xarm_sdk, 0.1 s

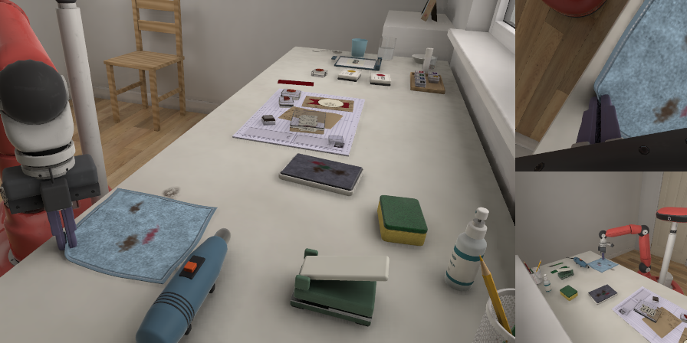R 472 64 753, 0 0 -100, -3 100 0, 3. Camera 1025 84 1134, -78 42 -47, 45 89 3
arm.set_servo_cartesian([471.7, 64.5, 753.2, -179.9, 0.0, -178.3])
arm.set_gripper_position(21)

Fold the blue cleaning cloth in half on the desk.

arm.set_servo_cartesian([470.7, 65.7, 755.4, -179.9, -0.1, -177.3])
arm.set_gripper_position(43)
